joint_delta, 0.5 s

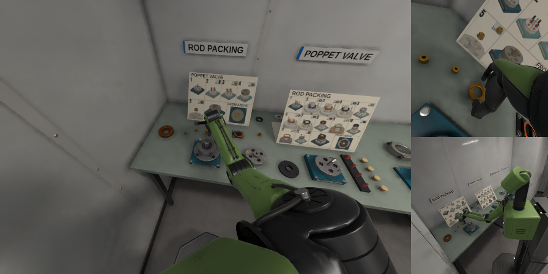R joints 33 14 71 -69 20, 655 -313 16, 0 0 -100, 91 -41 0, 36, tips 15 12 112, 15 82 112, 6 43 74, -10 40 67. Torso joints 738. Base. Head -26 49. Camera 121 -34 641, 59 -29 -75, -44 -90 0

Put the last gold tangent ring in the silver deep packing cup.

R497497469533497501t500500500i500500500m500500499r500500500 B500500500
